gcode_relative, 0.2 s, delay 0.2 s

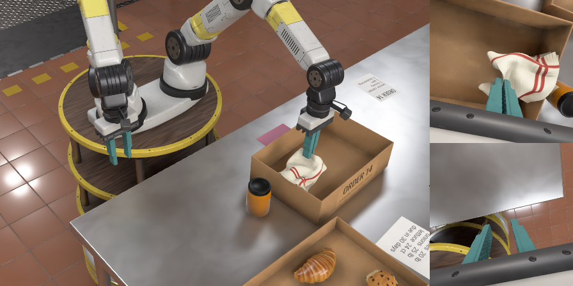R 354 -310 143, 0 0 -100, 0 -100 0, 36. L 676 121 130, 0 -8 -100, 7 -99 8, 3. Camera 1465 -942 1281, -57 50 -65, 65 76 1

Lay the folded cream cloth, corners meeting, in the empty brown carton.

T1 G91 G1 X0.0 Y-0.1 Z0.0 A0.0 B0.0 C0.0 S36.9
T2 G91 G1 X-1.8 Y24.4 Z-27.6 A-6.8 B-0.8 C0.0 S0.0
